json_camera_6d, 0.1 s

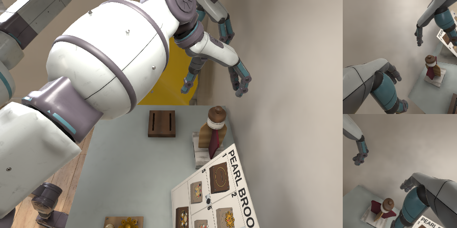R 110 -71 594, 1 68 73, 100 -2 1, 119, tips 21 -14 152, 30 128 154, 6 130 155. L 126 -245 759, -2 68 73, -88 -36 31, 62, tips 21 -16 153, 30 -99 155, 6 -100 155. Camera 710, 2 -68 -73
{"right": {"position": [0.110, -0.071, 0.594], "rotation": [-0.021, -0.730, 0.683, 1.000, -0.020, 0.009], "gripper": 0.119, "thumb": [0.021, -0.014, 0.152], "index": [0.030, 0.128, 0.154], "middle": [0.006, 0.130, 0.155]}, "left": {"position": [0.126, -0.245, 0.759], "rotation": [-0.474, 0.636, -0.609, -0.881, -0.358, 0.310], "gripper": 0.062, "thumb": [0.021, -0.016, 0.153], "index": [0.030, -0.099, 0.155], "middle": [0.006, -0.100, 0.155]}}

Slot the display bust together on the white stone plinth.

{"right": {"position": [0.085, -0.065, 0.584], "rotation": [-0.021, -0.730, 0.684, 1.000, -0.017, 0.012], "gripper": 0.119, "thumb": [0.021, -0.014, 0.152], "index": [0.030, 0.130, 0.154], "middle": [0.006, 0.130, 0.155]}, "left": {"position": [0.126, -0.245, 0.759], "rotation": [-0.473, 0.637, -0.608, -0.881, -0.359, 0.310], "gripper": 0.063, "thumb": [0.021, -0.016, 0.153], "index": [0.030, -0.100, 0.155], "middle": [0.006, -0.100, 0.154]}}
